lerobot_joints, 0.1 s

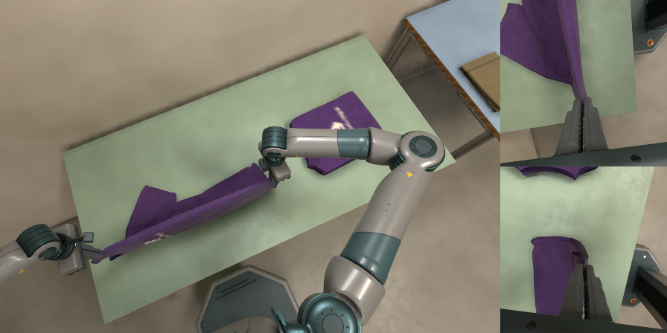R joints 87 63 -95 123 -93 85 -29, 475 -328 254, -6 0 -100, -100 0 6, 4. L joints 108 55 -123 124 -89 70 -24, 476 295 256, -5 0 -100, -100 0 5, 4. Torso joints 854. Base. Camera 214 -159 1234, 31 -11 -94, -41 -91 -3
{"right_j1.pos": 86.6, "right_j2.pos": 62.8, "right_j3.pos": -95.5, "right_j4.pos": 123.4, "right_j5.pos": -93.3, "right_j6.pos": 85.1, "right_j7.pos": -29.2, "right_grip.pos": 3, "left_j1.pos": 107.6, "left_j2.pos": 54.7, "left_j3.pos": -122.6, "left_j4.pos": 124.4, "left_j5.pos": -88.9, "left_j6.pos": 70.5, "left_j7.pos": -24.0, "left_grip.pos": 3, "t1.pos": 854.5, "forward.pos": 0.0, "left.pos": 0.0, "turn_left.pos": 0.0}

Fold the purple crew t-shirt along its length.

{"right_j1.pos": 86.8, "right_j2.pos": 65.6, "right_j3.pos": -95.3, "right_j4.pos": 129.6, "right_j5.pos": -93.4, "right_j6.pos": 85.7, "right_j7.pos": -25.8, "right_grip.pos": 0, "left_j1.pos": 108.8, "left_j2.pos": 57.3, "left_j3.pos": -123.0, "left_j4.pos": 130.6, "left_j5.pos": -90.4, "left_j6.pos": 71.5, "left_j7.pos": -20.2, "left_grip.pos": 0, "t1.pos": 854.6, "forward.pos": 0.0, "left.pos": -0.1, "turn_left.pos": 0.0}
